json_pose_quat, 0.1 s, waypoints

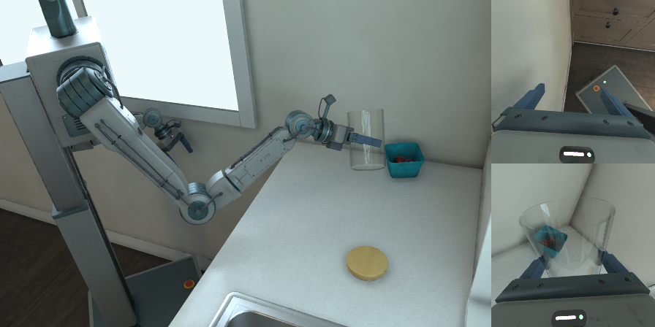R 772 -413 1087, 87 -27 -40, -8 -89 44, 98. L 308 198 811, 35 -26 -90, -67 -74 -5, 110. Camera 171 -1330 1798, 20 79 -57, 94 -33 -12
{"right": {"position": [0.772, -0.413, 1.087], "rotation": [0.214, 0.833, 0.084, 0.504], "gripper": 0.098}, "left": {"position": [0.308, 0.198, 0.811], "rotation": [0.058, 0.909, -0.353, 0.214], "gripper": 0.110}}

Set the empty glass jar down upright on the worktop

{"right": {"position": [0.756, -0.387, 1.086], "rotation": [0.169, 0.832, 0.053, 0.526], "gripper": 0.088}, "left": {"rotation": [0.058, 0.909, -0.353, 0.215]}}
